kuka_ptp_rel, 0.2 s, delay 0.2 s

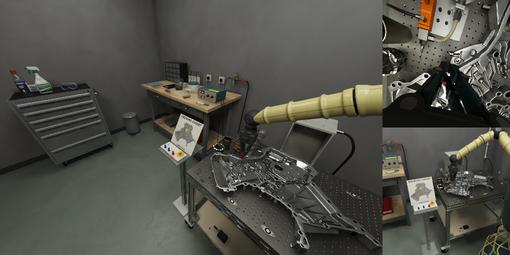R joints 131 37 35 103 119 59 -97, 748 -257 89, 0 0 -100, -66 -75 0, 10. Torso joints 505. Base. Camera 140 7 617, 85 8 -52, 9 -100 0

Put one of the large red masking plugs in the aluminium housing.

PTP_REL {A1 -0.37, A2 -0.15, A3 0.00, A4 -0.09, A5 -0.14, A6 -0.26, A7 0.12}
GRIP(0.0)
